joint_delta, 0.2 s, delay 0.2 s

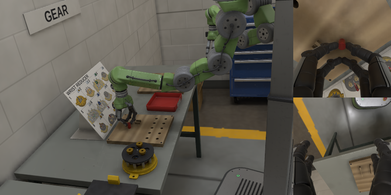R joints 31 -38 94 62 107 163 -14, 377 -372 144, 0 0 -100, 0 100 0, 126, tips 18 -74 147, 18 74 147, -18 74 147, -18 -74 147. L joints 24 16 36 51 133 130 -11, 547 402 31, 0 0 -100, 50 87 0, 11, tips 18 13 146, 18 -14 146, -18 -6 145, -18 6 145. Torso joints 765. Base. Camera -292 1336 761, 54 -72 -44, -83 -54 -14

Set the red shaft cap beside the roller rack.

L501499500501501499499505t500504500i500497500m500497501r500503501 B500500500
